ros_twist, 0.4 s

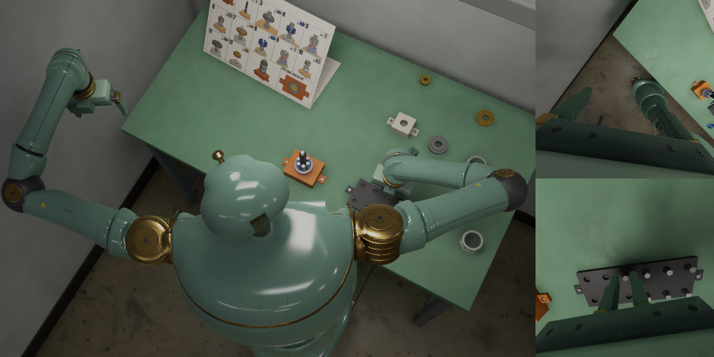R 272 -325 900, 0 0 -100, -42 -91 -1, 20. L 394 419 1250, 0 0 -100, 0 -100 0, 110. Base. Camera -265 -117 2548, 34 8 -94, 0 -100 -9

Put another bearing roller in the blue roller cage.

right_twist: {linear: {x: -0.001, y: 0.000, z: -0.008}, angular: {x: 0.00, y: 0.00, z: 0.00}}
right_gripper: {position: 0.020}
left_twist: {linear: {x: 0.000, y: 0.000, z: 0.000}, angular: {x: 0.00, y: 0.00, z: 0.00}}
left_gripper: {position: 0.110}
cmd_vel: {linear: {x: 0.000, y: 0.000}, angular: {z: 0.000}}
